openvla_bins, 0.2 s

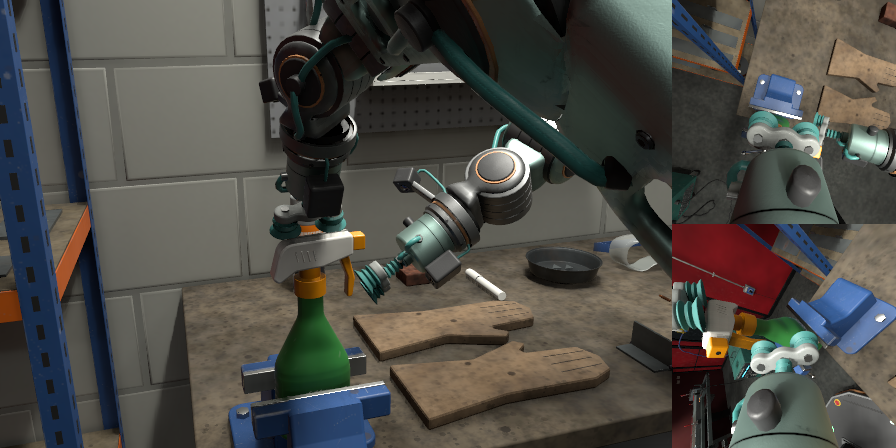R 33 71 654, -80 60 -8, 16 35 92, 40. L -31 8 620, -12 73 67, 95 -10 28, 40. Camera 465, -2 -96 -28

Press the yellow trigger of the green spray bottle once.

119 132 127 128 128 128 255 128 135 132 128 128 128 255
